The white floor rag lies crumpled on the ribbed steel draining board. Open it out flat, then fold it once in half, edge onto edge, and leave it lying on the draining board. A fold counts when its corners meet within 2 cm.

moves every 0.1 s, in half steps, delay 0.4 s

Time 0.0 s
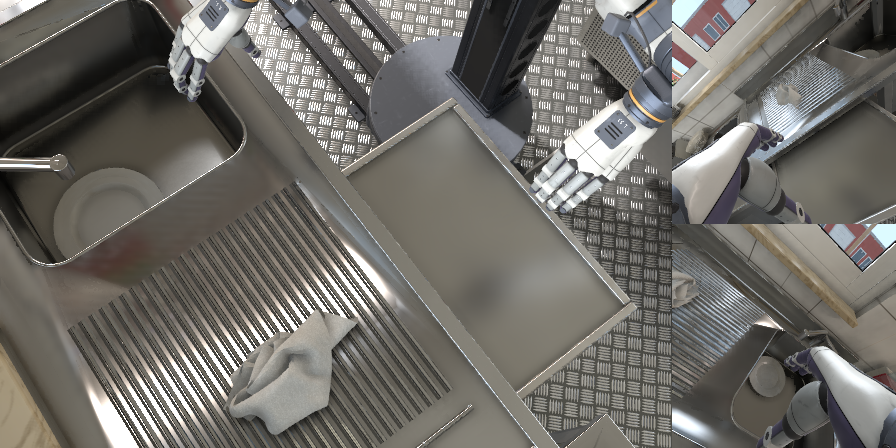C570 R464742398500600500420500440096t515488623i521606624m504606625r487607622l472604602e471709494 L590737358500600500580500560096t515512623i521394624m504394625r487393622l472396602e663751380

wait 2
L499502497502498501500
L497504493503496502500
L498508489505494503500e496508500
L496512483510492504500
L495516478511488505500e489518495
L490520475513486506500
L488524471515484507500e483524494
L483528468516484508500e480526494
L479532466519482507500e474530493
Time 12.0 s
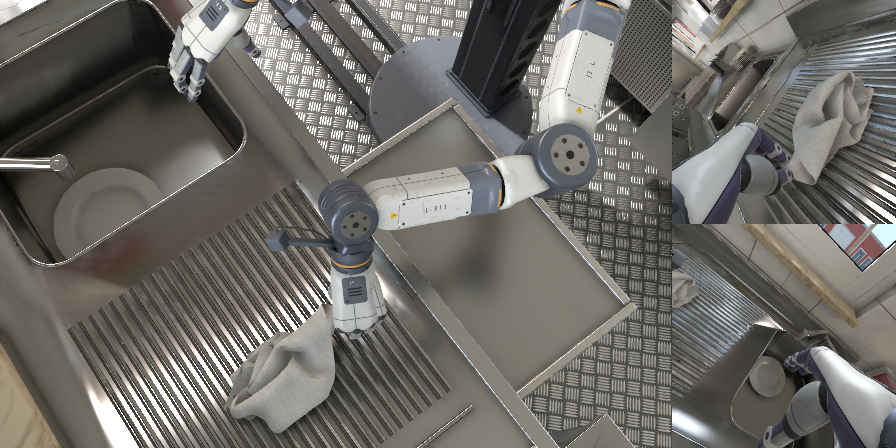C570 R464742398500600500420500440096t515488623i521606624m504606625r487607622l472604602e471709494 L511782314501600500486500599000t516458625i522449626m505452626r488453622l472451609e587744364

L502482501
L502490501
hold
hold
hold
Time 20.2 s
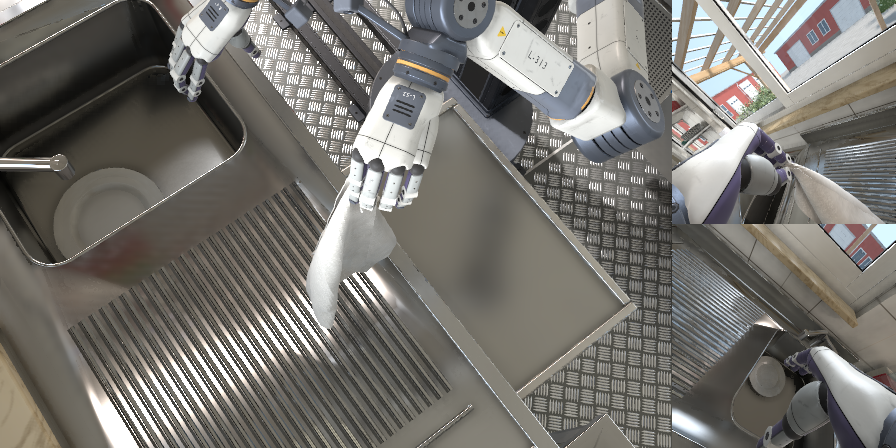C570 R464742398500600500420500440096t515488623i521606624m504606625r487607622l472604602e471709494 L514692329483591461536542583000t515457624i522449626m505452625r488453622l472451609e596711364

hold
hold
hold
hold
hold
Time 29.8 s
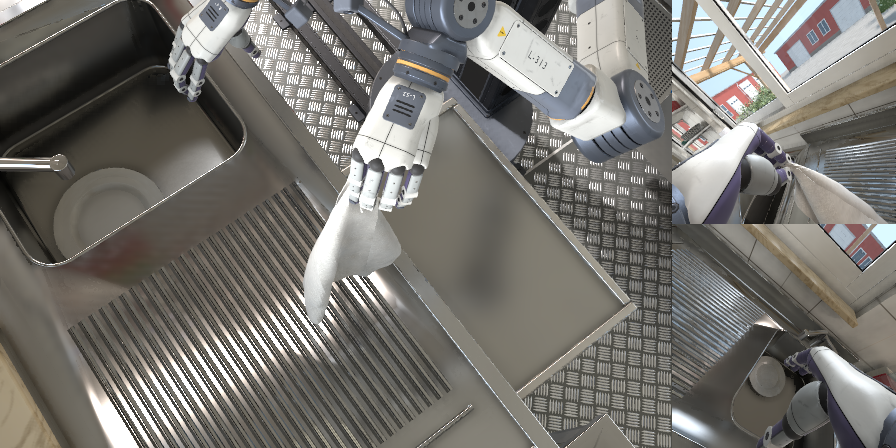C570 R464742398500600500420500440096t515488623i521605624m504606625r487606622l472604602e471709494 L514692329483591461536542583000t515457624i522449626m505452625r488453622l472451609e596711364

R503500499495500497500t500512500i500489500m500488500r500488500l500490502 L498500499500508500500
R503502499493500496500t500503500i500499500m500497500r500495500 L497500501500508500500
R503502499493500493500t500511500i500496500m500498500r500495500l500495500 L498498499500510500500
R503504499493500493500t500503500i500496500m500495500r500496500l500496500 L498498499500512500500
R505504496491500492500t500503500m500495500l500496500 L500500500500514500500
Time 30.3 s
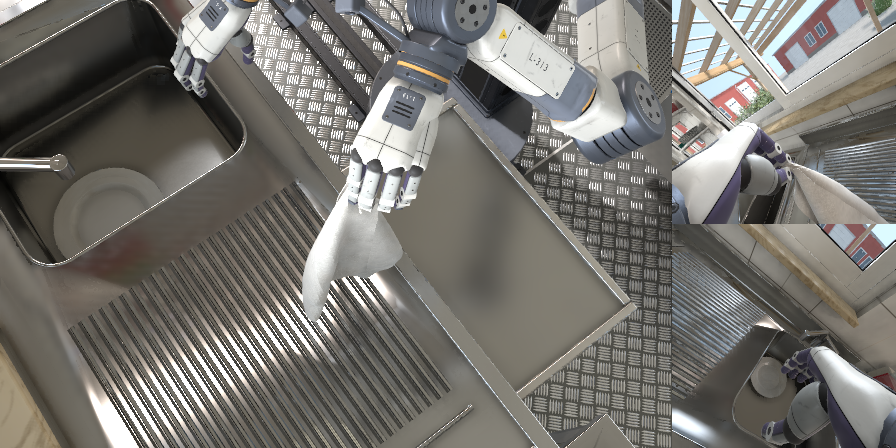C570 R465742398502600497420500440064t515507624i521585626m504586625r488586622l473589609e471710495 L513693329483591461539542582000t515457624i522449626m505452625r488453622l472451609e597711363

R505504496490500494500t500505499i500497499m500498499l500498500 L499500502500516500500
R507504497488500493500t501521496i500490498m500496499 L497498501501516498500
R507502497486500491500t500505500i500496500m500498500 L498500499501518498500
R508504495486500489500t500494501i500502501m500499501 L497500498501520498500
R506504494486500489500 L499500497501520498500
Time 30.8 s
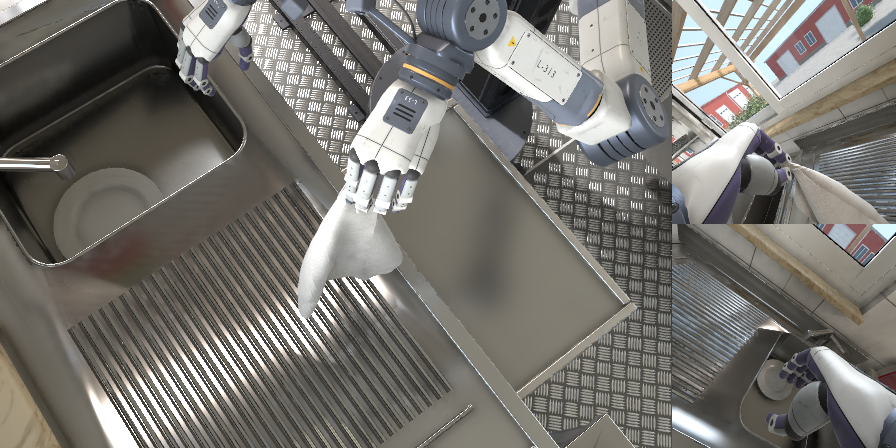C570 R466743397507599491420500440049t515515625i521579626m504579625r488579622l472580609e469712498 L513693329479591463546542578000t515457624i522449626m505452625r488453622l472451609e599713363

R510506492486500489500m500501500 L497500498503522499500
R510504492484500488500 L496500500502524501500
R511506493482500487500t500499500 L496500500500526500500
R511506493481500485500 L498500499501528498500
R513508491479500484500 L497500498501528498500
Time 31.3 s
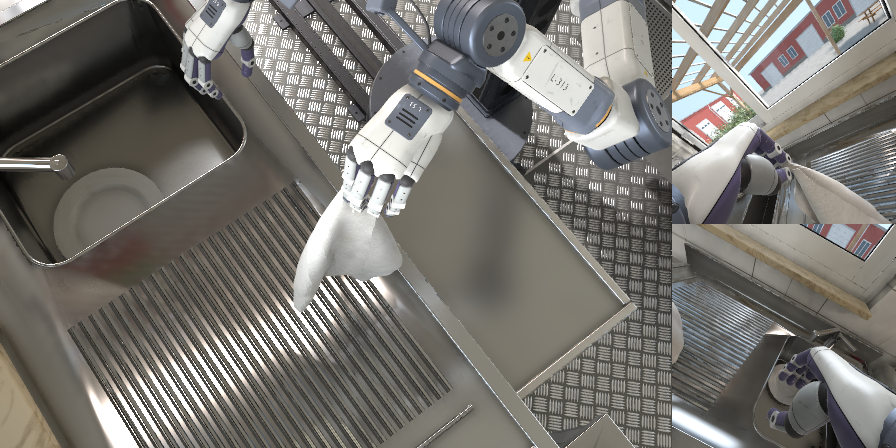C570 R468744395515597480420500440045t515518624i521577626m504577626r488579622l472580609e466716501 L512692329475591468559541570000t515457624i522449626m505452625r488453622l472451609e601714362

R514510490479500484500 L497498498501530498500
R515512488477500483500 L495498497501532498500
R516512486477500483500 L494498498501532498500e500498500
R515512488477500483500 L494498498501532498500
R516512486477500483500 L496498500501532498500
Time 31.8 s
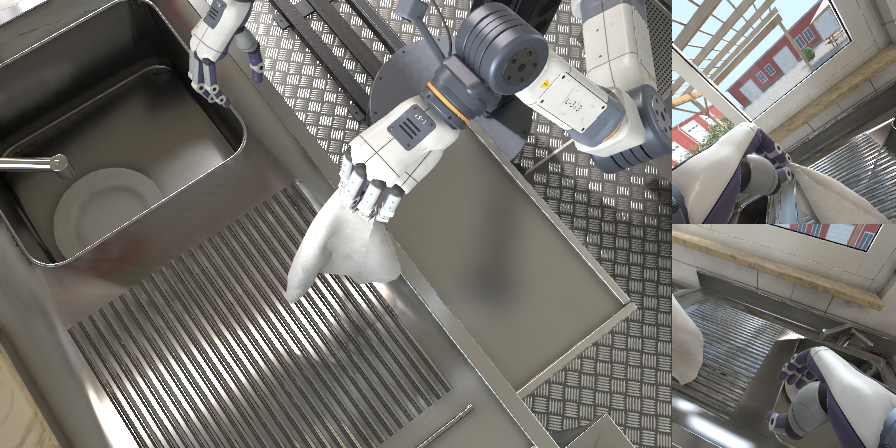C570 R471745393526590465420500440046t515516624i521577626m504578625r488579622l472580609e463723505 L511693329469592475574539555000t515457624i522449626m505452625r488453622l472451609e602716362

R517514487477500481500 L496498500503534499500
R517514487477500481500 L494502498503532499500
R517512487477500483500 L494502498501532498500
R517512487479500484500 L494502501501530498500
R519514486479500484500 L497502501501530498500
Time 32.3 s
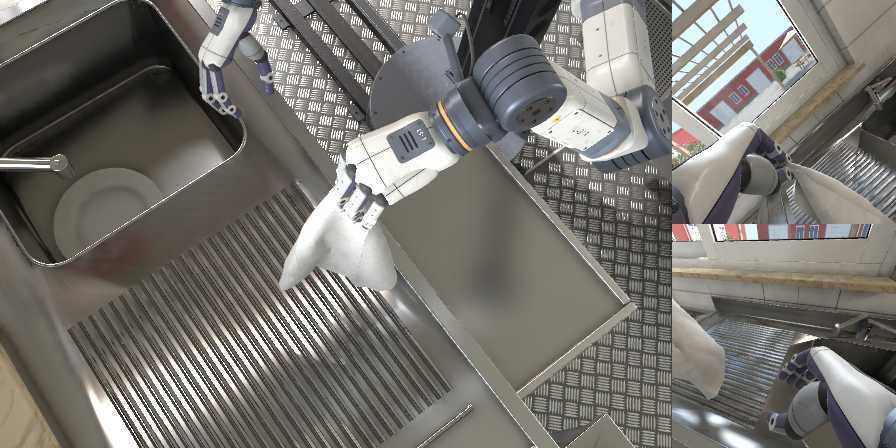C570 R476748389538577449420500440046t515516624i521577626m504578625r488579622l472580609e462732508 L510692329466593485587537533000t515457624i522449626m505452625r488453622l472451609e600716362

R519514486481500485500 L496504500501528498500
R517514487482500487500 L497508498499526497500
R517512487484500488500 L496510500498524499500
R516512489485500490500 L498512499500522500500
R516510486486500491500 L498516499500522500500
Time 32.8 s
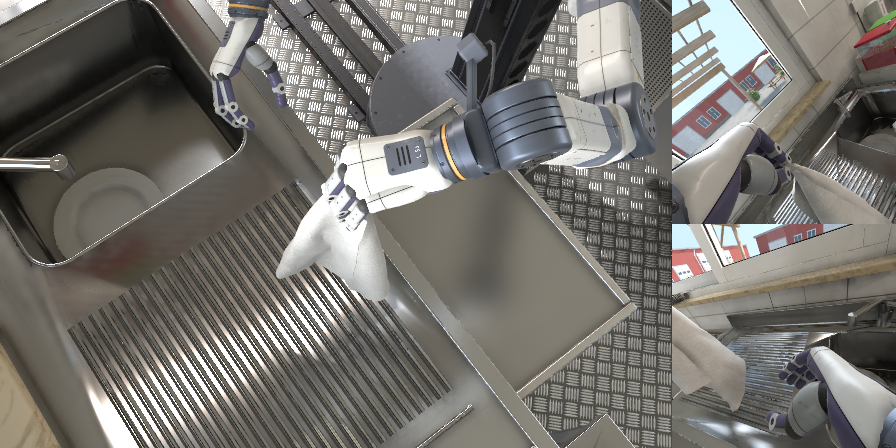C570 R481750385548560436420500440046t515516624i521577626m504578625r488579622l472580609e462742510 L508693329464593496593536510000t515457624i522449626m505452625r488453622l472451609e595714363

R513510487488500490500 L498516499501520498500
R513510487488500490500 L496518500499518497500
R512510489489500491500 L496516500501516498500
R511508490490500494500 L497516501500516500500
R510508492492500495500 L500514500500514500500
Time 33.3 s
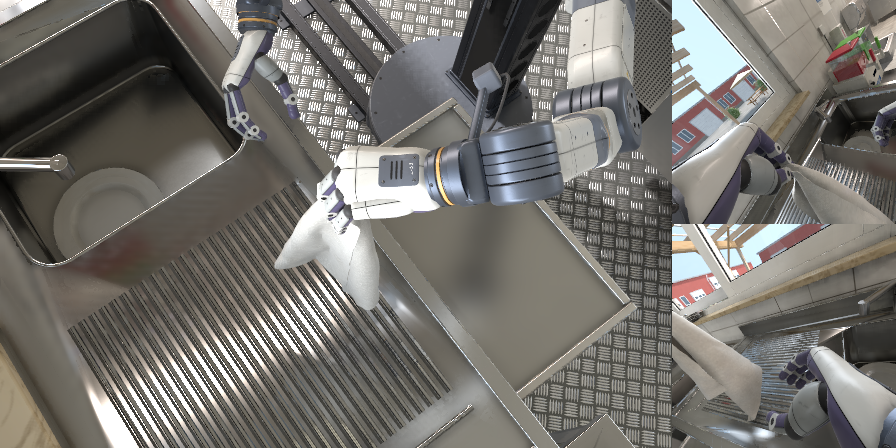C570 R485752382553547430420500440046t515516624i521577626m504578625r488579622l472580609e463751509 L508696329465594503593535491000t515457624i522449626m505452625r488453622l472451609e590713364

R510508492492500495500 L498514499498512499500
R510506492492500495500 L498512499498510499500
R507502493493500496500 L497510501500510500500
R506502494496500495500 L499508502501508498500
R505504496498500496500 L499506502501506498500
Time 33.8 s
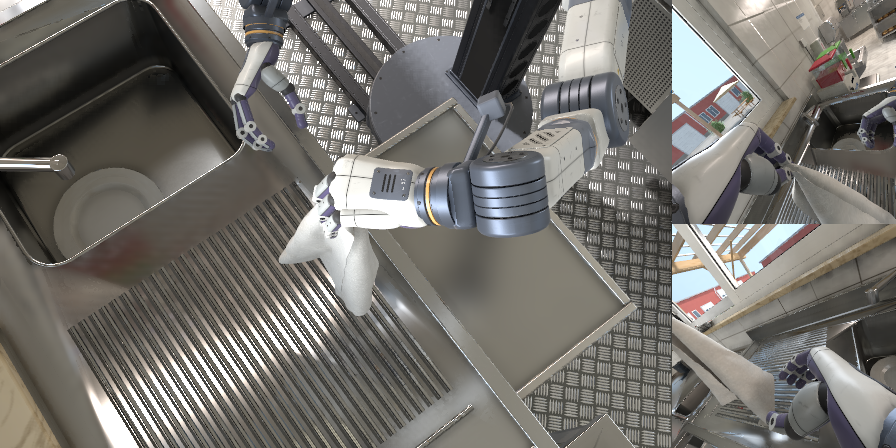C570 R488754379556537426420500439046t515516624i521577626m504578625r488579622l472580609e465758508 L507700329466594507591535479000t515457624i522449626m505452625r488453622l472451609e586712366

R505504496497500498500 L498504499500506500500
R504504498
R502502497498500499500
hold
hold
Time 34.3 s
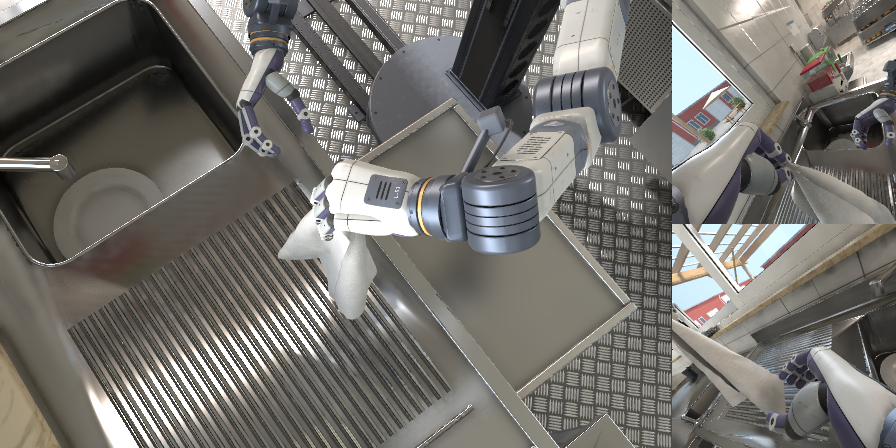C570 R489755377558532425420501439046t515516624i521577626m504578625r488579622l472580609e467761507 L507702329468594510590534472000t515457624i522449626m505452625r488453622l472451609e584710367

hold
hold
hold
hold
hold
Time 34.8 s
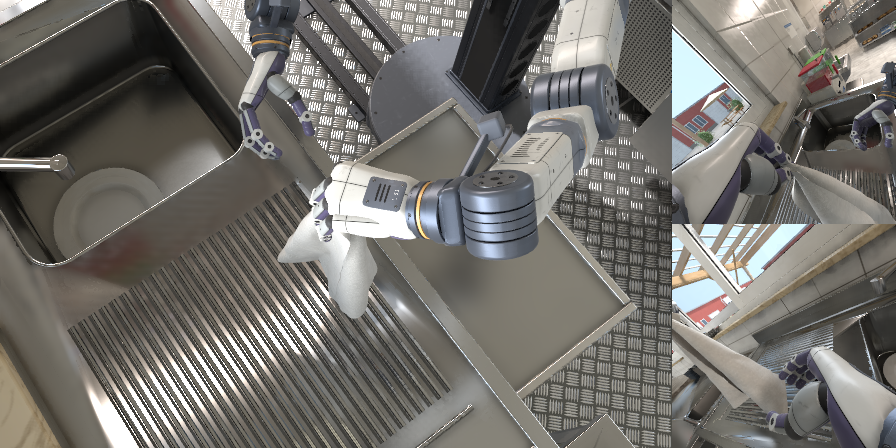C570 R490755377558531424420500439046t515516624i521577626m504578625r488579622l472580609e467762507 L507702329467594510590534471000t515457624i522449626m505452625r488453622l472451609e583710367

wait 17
L502502501
hold
L503502502
L505502503
L507502504
L508502505
L510500506
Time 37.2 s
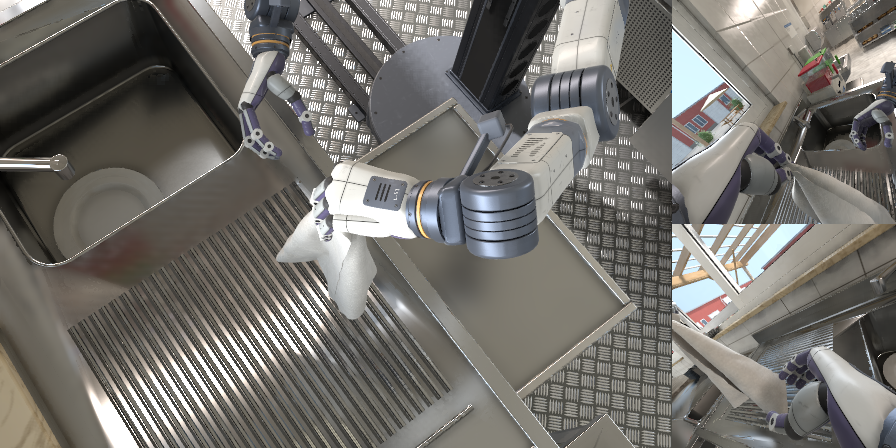C570 R490755377558531424420500439046t515516624i521577626m504578625r488579622l472580609e467762507 L507702329467594510590534471000t515457624i522449626m505452625r488453622l472451609e584711367

L511502509
L512502510
L514502509
L515500510500502500500
L519502512
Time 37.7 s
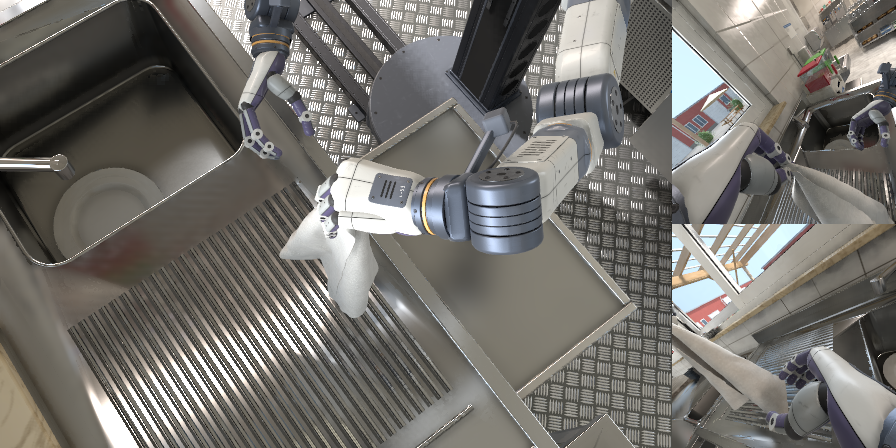C570 R490755377558531424420500439046t515516624i521577626m504578625r488579622l472580609e467762507 L509703330467594510590534471000t515457624i522449626m505452625r488453622l472451609e587714365

L518504513
L517504511e524512492
L514502509
L512500507
L509500508
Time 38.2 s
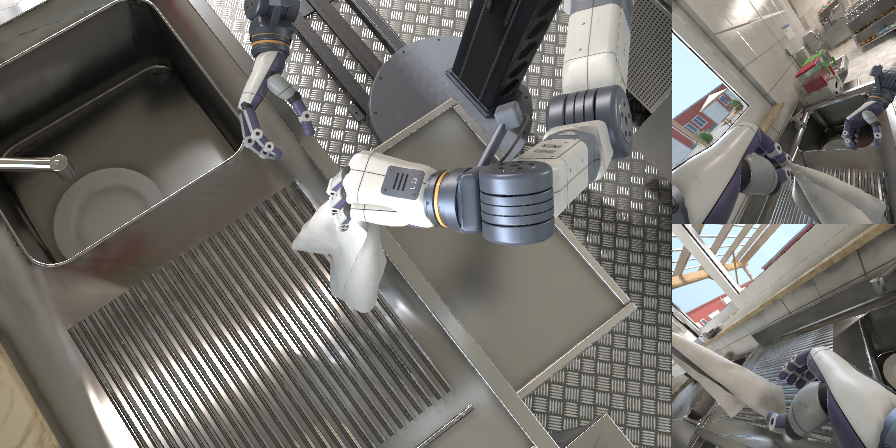C570 R490755377558531424420500439046t515516624i521577626m504578625r488579622l472580609e467762507 L512703333468594510589534471000t515457624i522449626m505452625r488453622l472451609e592718363

L507502507
L506502506
L505500503
L503500502
hold
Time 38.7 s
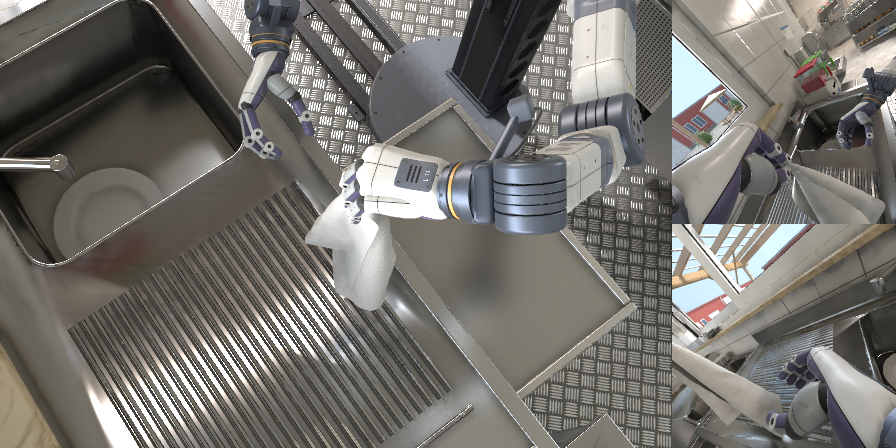C570 R490755377558531424420500439046t515516624i521577626m504578625r488579622l472580609e467762507 L515704335468594510589534471000t515457624i522449626m505452625r488453622l472451609e596720362

hold
hold
hold
hold
hold
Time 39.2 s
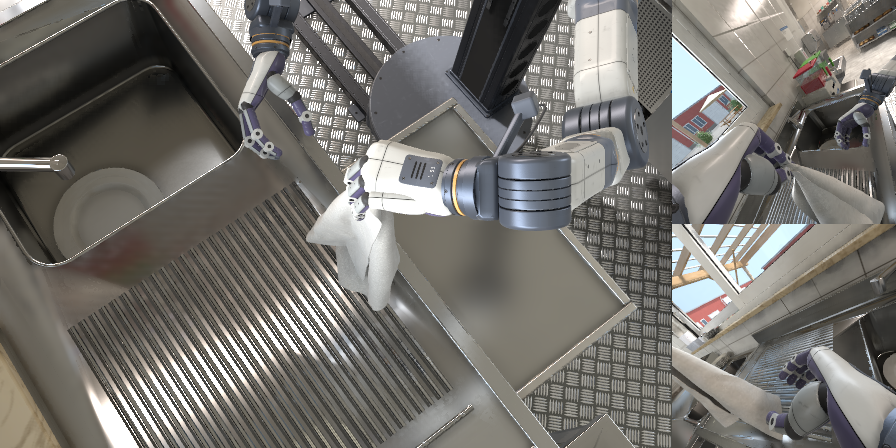C570 R490755377558531424420500439046t515516624i521577626m504578625r488579622l472580609e467762507 L516704336468594510589534471000t515457624i522449626m505452625r488453622l472451609e596721361

hold
hold
hold
hold
hold
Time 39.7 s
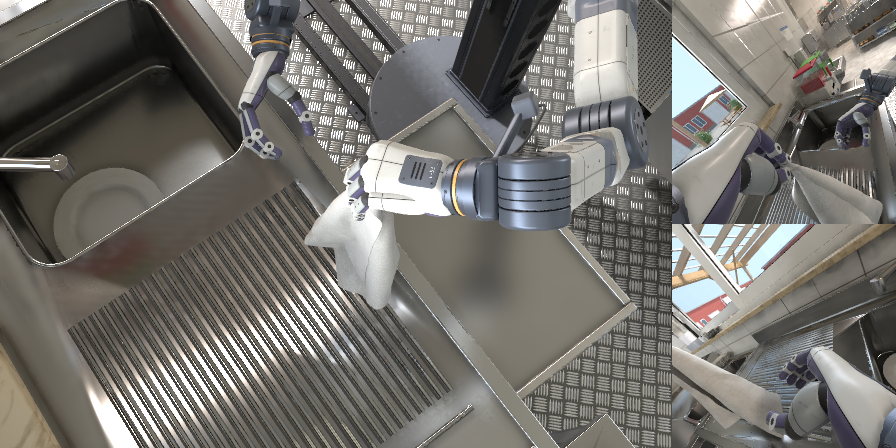C570 R490755377558531424420500439046t515516624i521577626m504578625r488579622l472580609e467762507 L516704336468594510589534471000t515457624i522449626m505452625r488453622l472451609e596721361

R502500501t500505500i500494500m500495500r500495500l500495500
R506500502
R512500500t500505500i500494500m500495500r500495500l500495500
R520500498498500499500t500501500i500499500m500499500r500496500l500496500
R528498497t500509498i500494498m500498499r500497500
R535496496498500499500t500502500i500499500m500497500
R542496493498502499500t501509498i500494499m500497500
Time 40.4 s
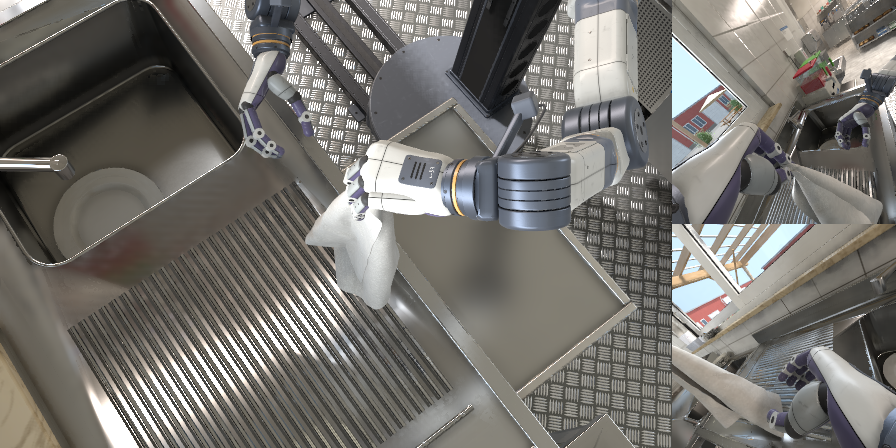C570 R490755377558531424420500439038t515520624i521572626m504574625r488574622l472576609e468762507 L516704336468594510589534471000t515457624i522449626m505452625r488453622l472451609e596721362

R547498489t500498501i500502501m500499501
R550500484497500498500
R548500481 L500500500
R545500474497500498500
R538500470
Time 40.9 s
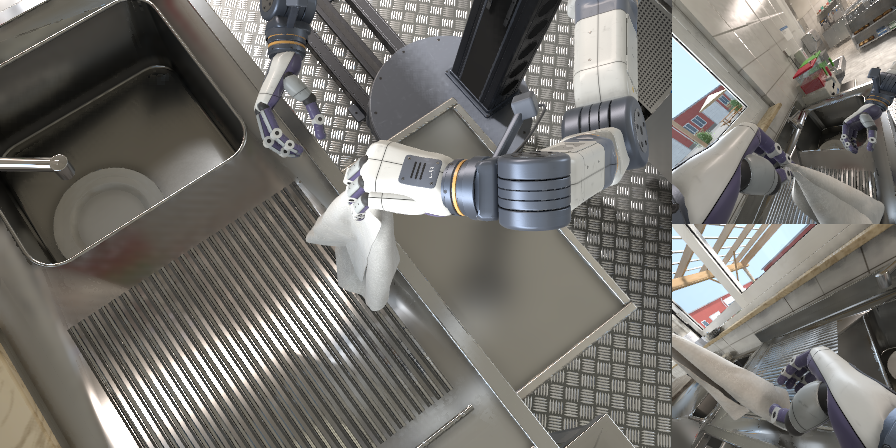C570 R499755376557529424420500440025t516528623i521566625m504570625r488571622l472572609e471767503 L516704336468594510589534471000t515457624i522449626m505452625r488453622l472451609e596721362

R537502464
R536502461
R535502460
R531500463
R524498466
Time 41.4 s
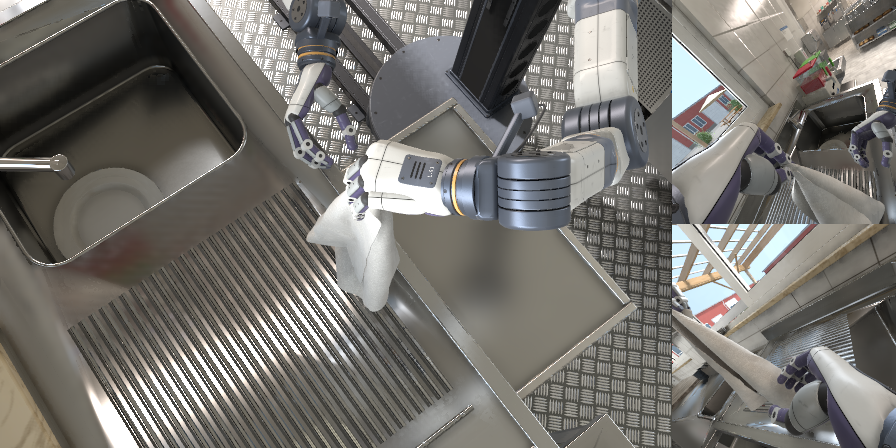C570 R509755370558527423420500440031t515524625i521570626m504570626r488571622l472572609e477771495 L516704336468594510589534471000t515457624i522449626m505452625r488453622l472451609e596721362

R517498470
R509498470
R505500470
R499500471e504482479
R494502475
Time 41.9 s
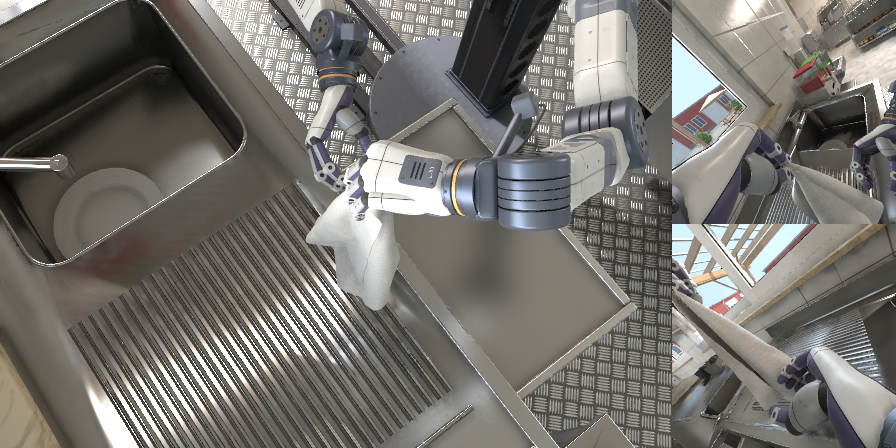C570 R517755361558527423420500440031t515524625i521570626m504570626r488571622l472572609e483770486 L516704336468594510589534471000t515457624i522449626m505452625r488453622l472451609e596721362

R491500477e496472488
R490500482
R491498487e493474493
R495502492
R494498494e490478496
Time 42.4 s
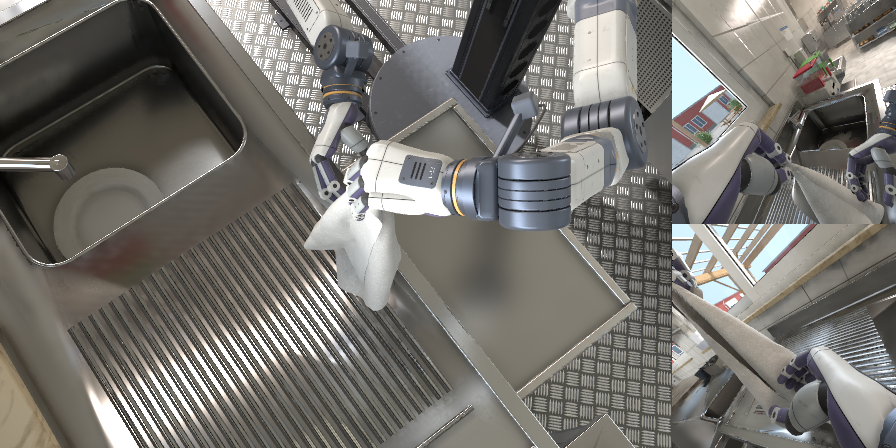C570 R517755354558527423420500440031t515524625i521570626m504570626r488571622l472572609e485766481 L516704336468594510589534471000t515457624i522449626m505452625r488453622l472451609e596721362

R498500496
hold
R500500500
hold
hold
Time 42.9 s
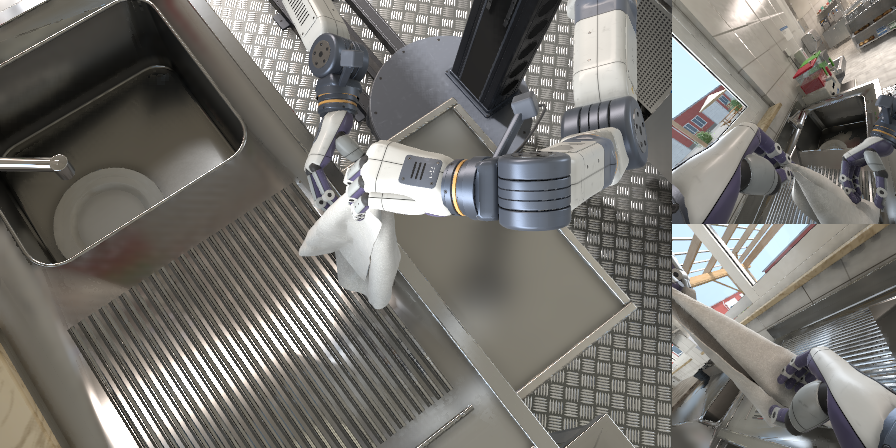C570 R516755351558527423420500440031t515524625i521570626m504570626r488571622l472572609e483761480 L516704336468594510589534471000t515457624i522449626m505452625r488453622l472451609e596721362

hold
hold
hold
hold
hold
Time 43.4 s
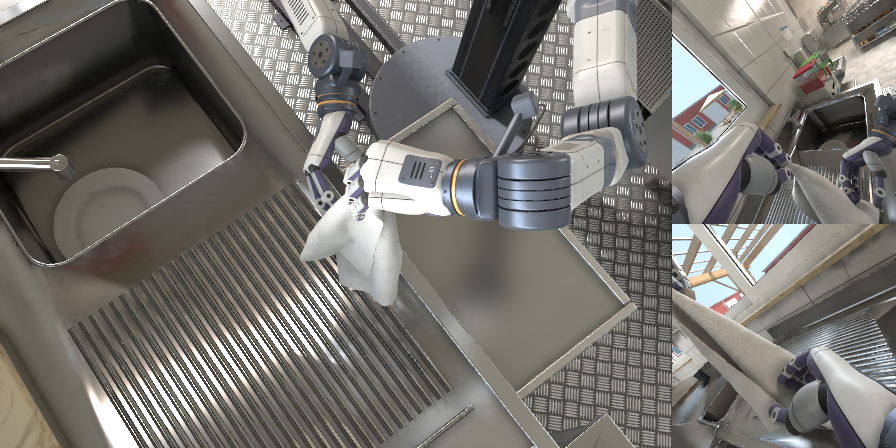C570 R516755351558527423420500440031t515524625i521570626m504570626r488571622l472572609e483761480 L516704336468594510589534471000t515457624i522449626m505452625r488453622l472451609e596721362

hold
hold
hold
hold
hold
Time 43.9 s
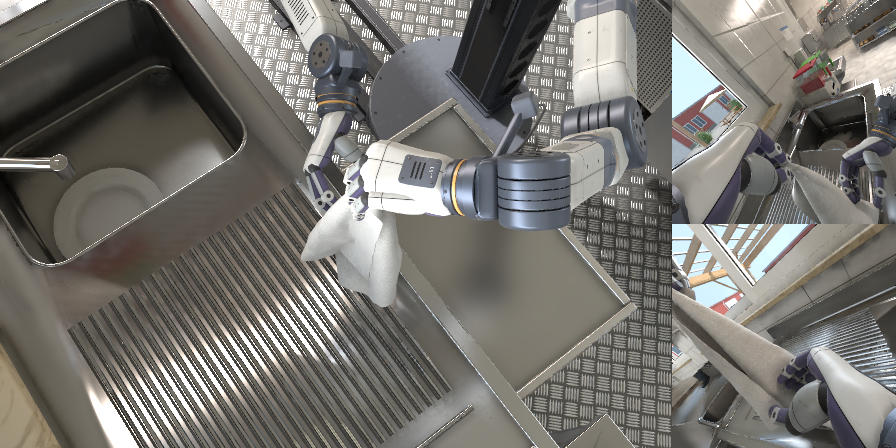C570 R516755351558527423420500440031t515524625i521570626m504570626r488571622l472572609e483761480 L516704336468594510589534471000t515457624i522449626m505452625r488453622l472451609e596721362

hold
R501502498e496488500
R502502497
R502502494e496480495
R504502490
R504504486e502480489
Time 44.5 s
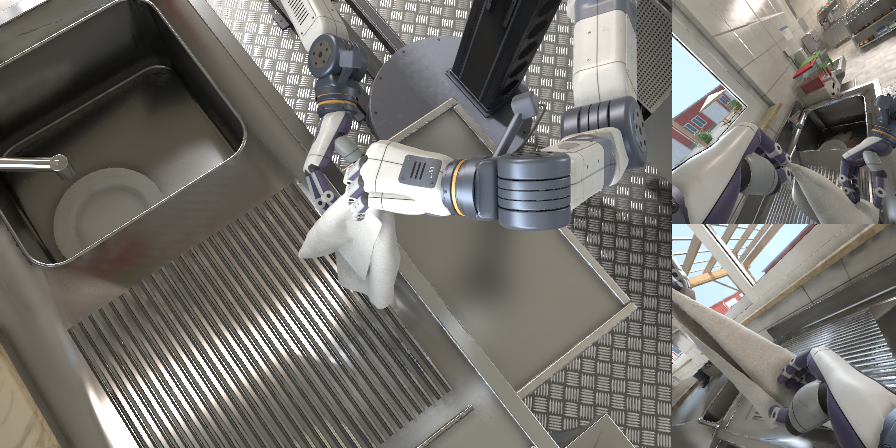C570 R516755351558527423420500440031t515524625i521570626m504570626r488571622l472572609e483760480 L516704336468594510589534471000t515457624i522449626m505452625r488453622l472451609e596721362

R506508483
R506508483e507484485
R508510484
R509510486e507486488
R510510488
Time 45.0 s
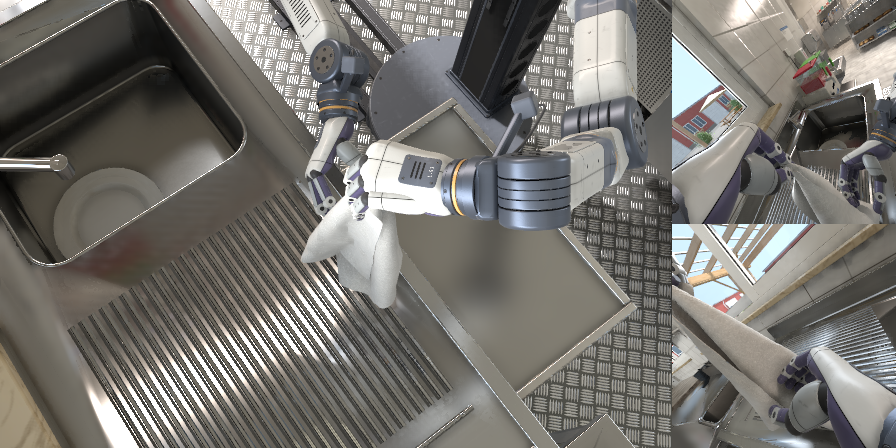C570 R516756348558527423420500440031t515524625i521570626m504570626r488571622l472572609e483756478 L516704336468594510589534471000t515457624i522449626m505452625r488453622l472451609e596721362

R509510489e506488490
R509514489
R508512491
R510514492
R507512493
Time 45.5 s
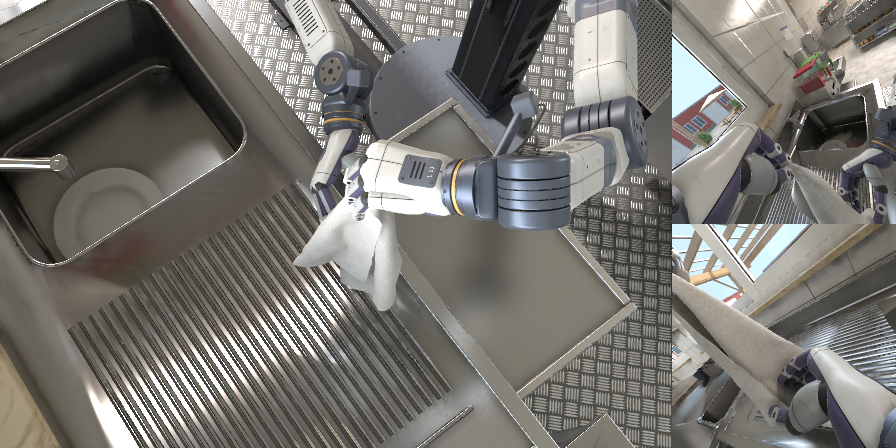C570 R519758345558527423420500440031t515524625i521570626m504570626r488571622l472572609e485754475 L516704336468594510589534471000t515457624i522449626m505452625r488453622l472451609e596721362

R506510494
R505508496
R504506498
hold
hold
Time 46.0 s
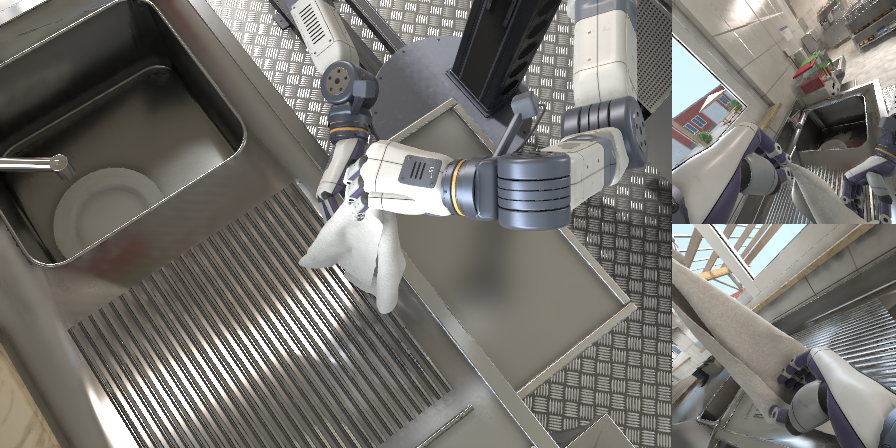C570 R521761343558527423420500440031t515524625i521570626m504570626r488571622l472572609e488755473 L516704336468594510589534471000t515457624i522449626m505452625r488453622l472451609e596721362

hold
hold
hold
hold
hold
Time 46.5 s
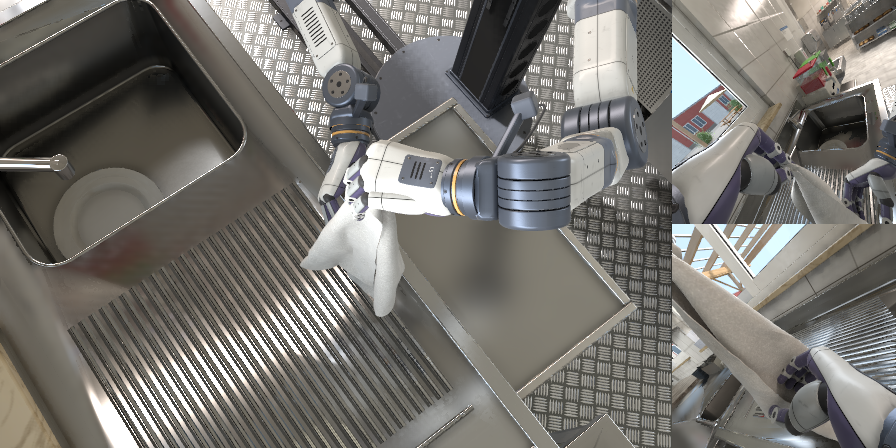C570 R521762343558527423420500440031t515524625i521570626m504570626r488571622l472572609e488756473 L516704336468594510589534471000t515457624i522449626m505452625r488453622l472451609e596721362

hold
hold
hold
hold
hold
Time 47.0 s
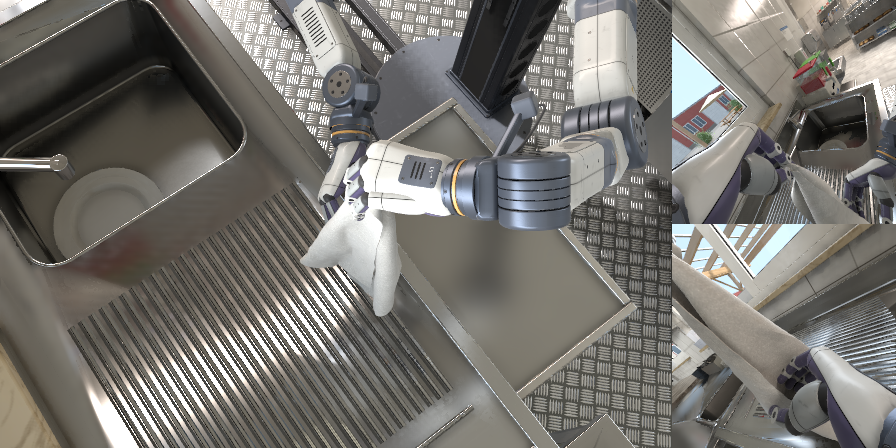C570 R521762343558527423420500440031t515524625i521570626m504570626r488571622l472572609e488756473 L516704336468594510589534471000t515457624i522449626m505452625r488453622l472451609e596721362

hold
hold
hold
R502504501
R502508501502498501500
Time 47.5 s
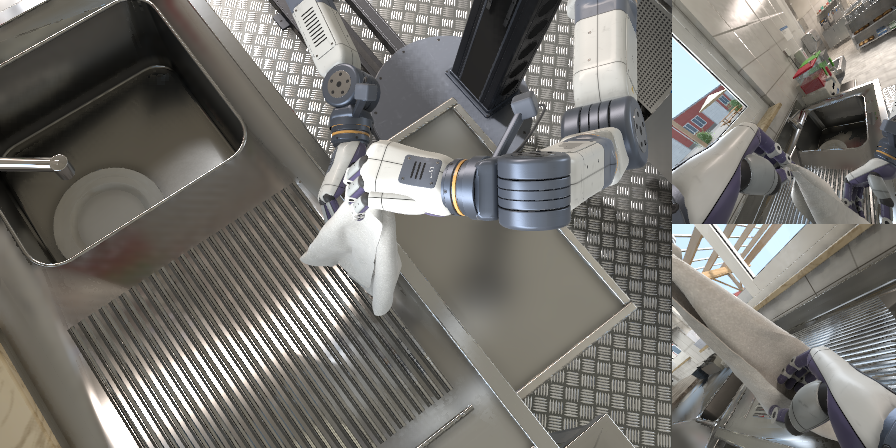C570 R521762343558527423420500440031t515524625i521570626m504570626r488571622l472572609e488756473 L516704336468594510589534471000t515457624i522449626m505452625r488453622l472451609e596721362

R502510501
R500508500
R502508501
R501508498
hold
R500502500
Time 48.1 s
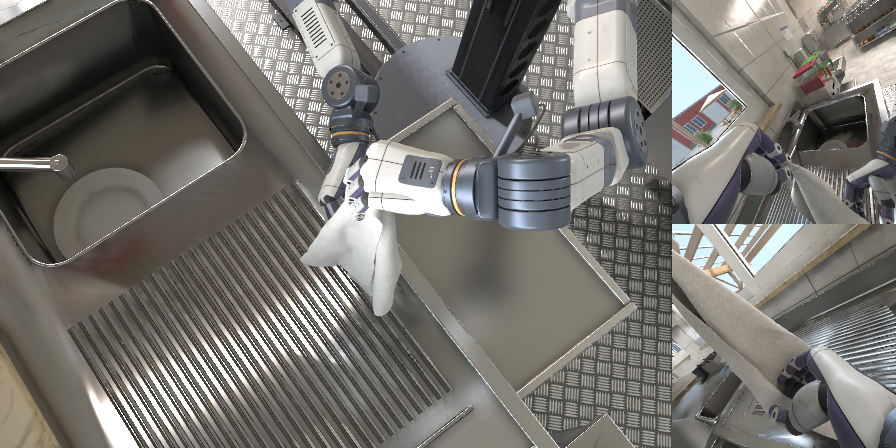C570 R521764343558528424421500439031t515524625i521570626m504570626r488571622l472572609e488756473 L516704336468594510589534471000t515457624i522449626m505452625r488453622l472451609e596721362

hold
hold
hold
hold
Rt500505500i500494500m500494500r500495500l500495500
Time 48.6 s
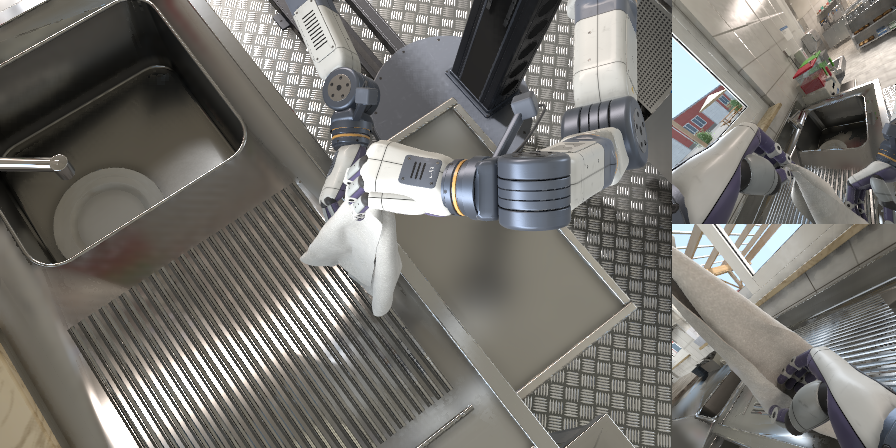C570 R522765343558528424421500439031t515524625i521570626m504570626r488571622l472572609e489757473 L516704336468594510589534471000t515457624i522449626m505452625r488453622l472451609e596721362

hold
Rt500505500i500494500m500494500r500495500l500495500
Rt500505500i500494500m500494500r500495500l500495500
Rt500504500i500494500m500494500r500495500l500495500
Rt500505500i500493500m500494500r500494500l500494500
Rt500505500i500493500m500494500r500494500l500494500
Rt500505500i500493500m500494500r500494500l500494500
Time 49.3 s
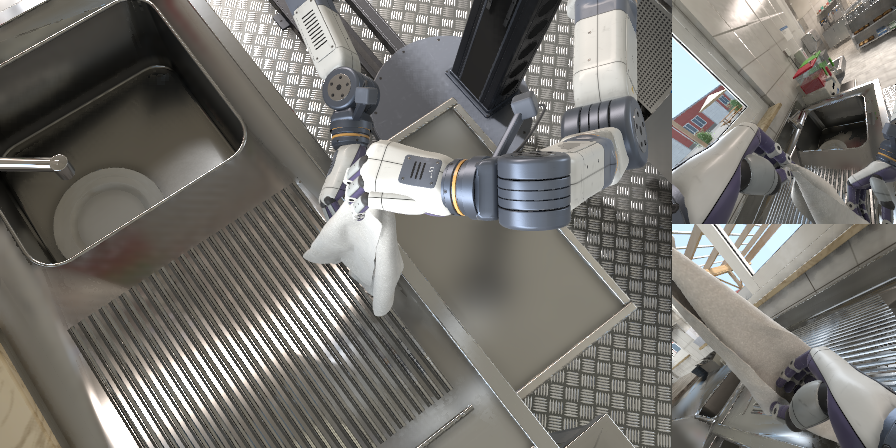C570 R521765343558528424421500439017t515530625i521562626m504563626r488564622l472566609e489757473 L516704336468594510589534471000t515457624i522449626m505452625r488453622l472451609e596721362

Rt500505500i500493499m500494499r500494500l501494500
Rt499505500i500493498m500494499r500494500l501494500
Rt499506500m500494500r500494500l500494500
Rt500508500m500495500r500494500l500494500
Rt501508498m500498499
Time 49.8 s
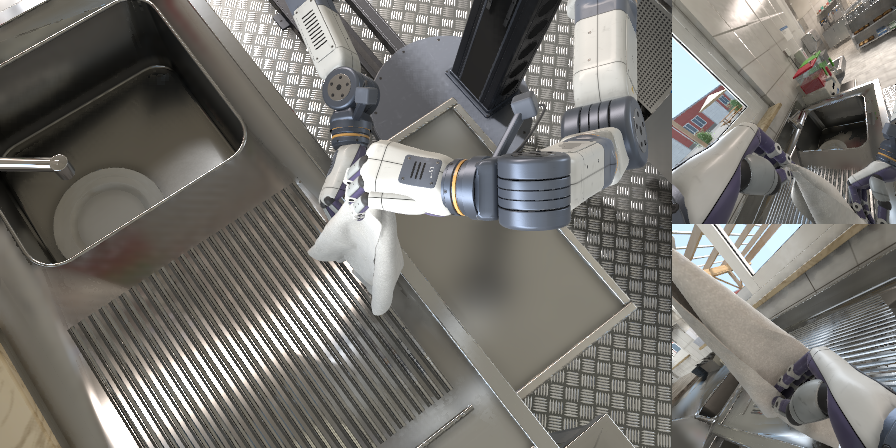C570 R521765343558528424421500439000t516537625i521552626m504553626r488555622l472556609e489757473 L516704336468594510589534471000t515457624i522449626m505452625r488453622l472451609e596721362

Rt503525490i498487495m501493496
Rt505540481i497478490m501487493
Rt506546475i497475487m501485492
hold
hold
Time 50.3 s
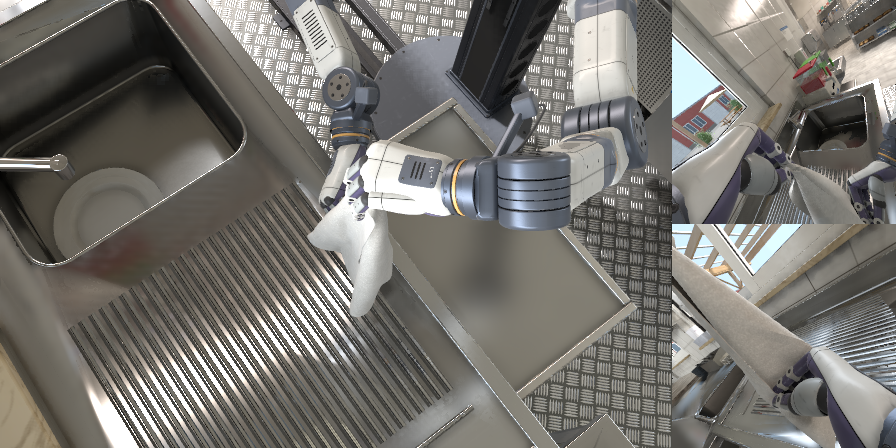C570 R521765343558528424421500439000t514540626i521550626m504550626r488547622l472549610e489757473 L516704336468594510589534471000t515457624i522449626m505452625r488453622l472451609e596721362

Rt506543476
hold
hold
hold
hold
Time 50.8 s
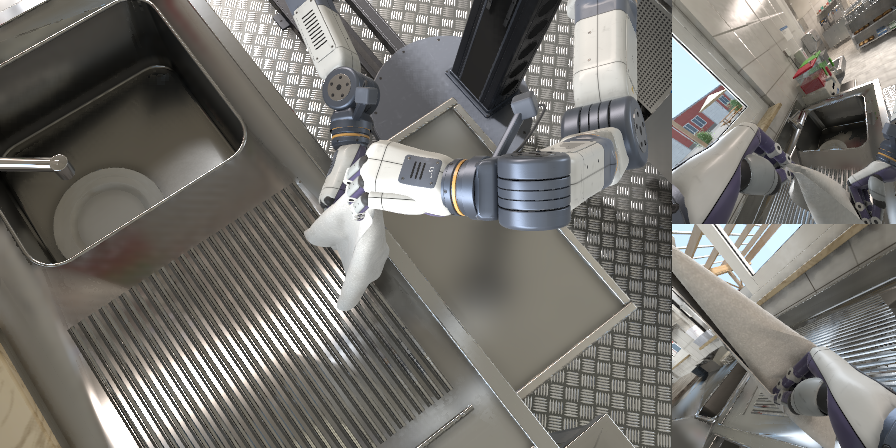C570 R522765343558528424421500439000t514543625i521550626m505550627r488547622l472549609e489757473 L516704336468594510589534471000t515457624i522449626m505452625r488453622l472451609e596721362

hold
hold
hold
hold
hold
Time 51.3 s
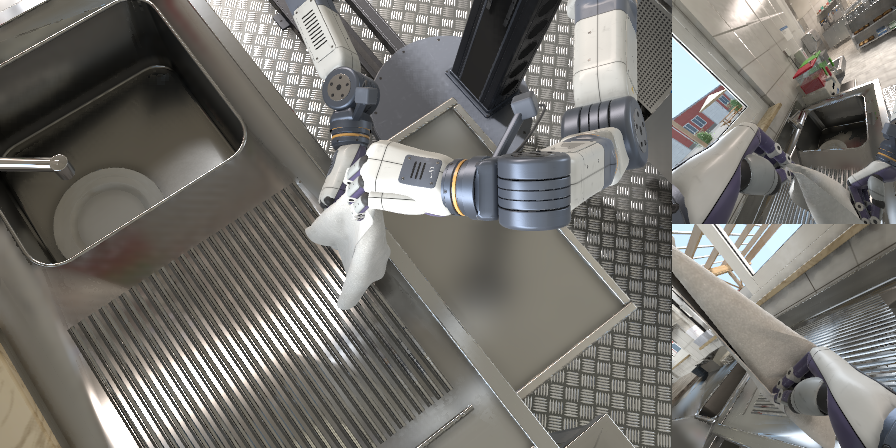C570 R522765343558528424421500439000t514544625i522550626m505549627r488547622l472549609e489757473 L516704336468594510589534471000t515457624i522449626m505452625r488453622l472451609e596721362

hold
hold
hold
hold
hold
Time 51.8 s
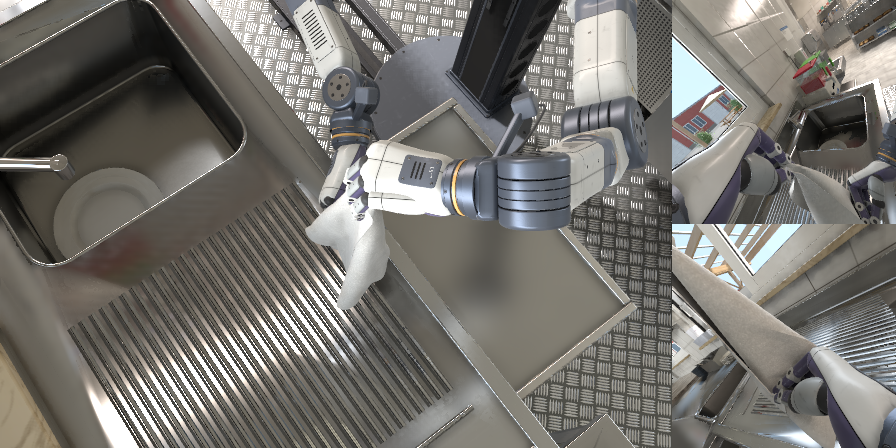C570 R521765343558528424421500439000t514544625i522550626m505549627r488547622l472549609e489757473 L516704336468594510589534471000t515457624i522449626m505452625r488453622l472451609e596721362

hold
hold
hold
hold
hold
hold
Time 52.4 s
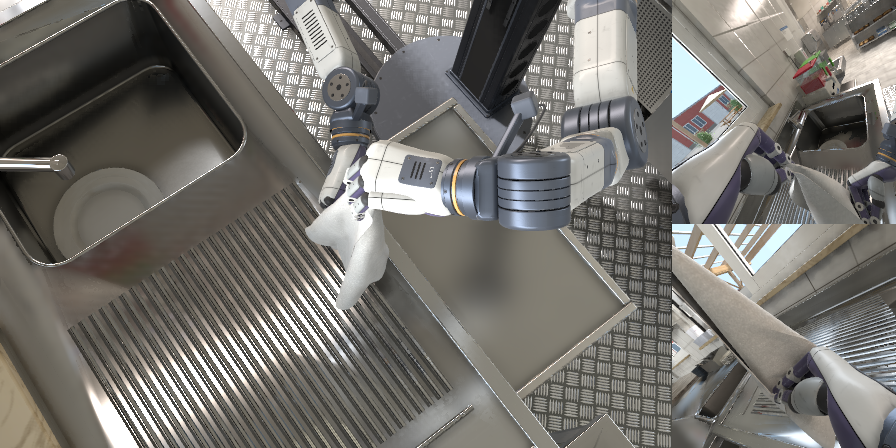C570 R522765343558528424421500439000t514544625i522550626m505549627r488547622l472549609e489757473 L516704336468594510589534471000t515457624i522449626m505452625r488453622l472451609e596721362

hold
hold
hold
hold
R499500502
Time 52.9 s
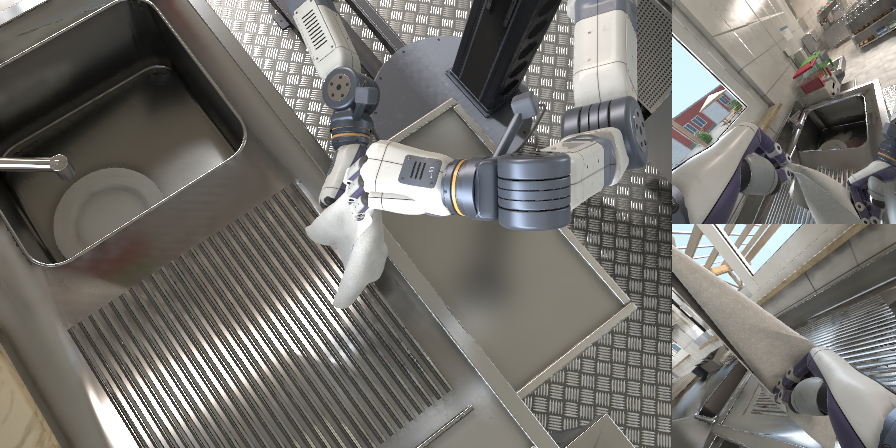C570 R521765343558528424421500439000t514544625i522550626m505549627r488547622l472549609e489757473 L516704336468594510589534471000t515457624i522449626m505452625r488453622l472451609e596721362

R498498503501500503500 L501498498502498501500
R496494507502500504500 L504496498502496501500
R495492508503500507500 L506496494500494500500
R492490509503500507500 L506498494500492500500
R491490511504500509500 L507498493499492502500
R489486514504500509500 L508498491499490502500
R490484515504500512500 L509498489499488502500
R488480516506500513500 L509496489501486503500
